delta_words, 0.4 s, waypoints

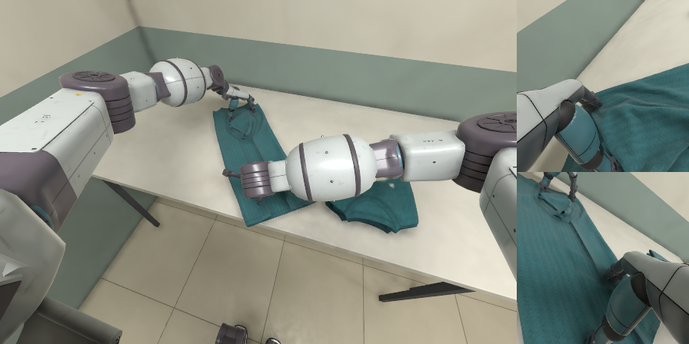R 39 619 389, 1 100 2, 49 -2 87, 117, tips 22 -8 152, 30 129 154, 6 130 154. L -85 619 832, 2 100 1, -78 2 -62, 117, tips 22 8 152, 30 -129 154, 6 -130 155. Base. Head 17 53. Camera 1441, 0 80 60, 100 0 0

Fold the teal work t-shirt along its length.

R left 3 down 1 near 13 cw 6 close 1t500500500i500500500m500499500 L right 39 down 1 near 3 cw 5 close 1t501499501i500501500m500500499 B500500500
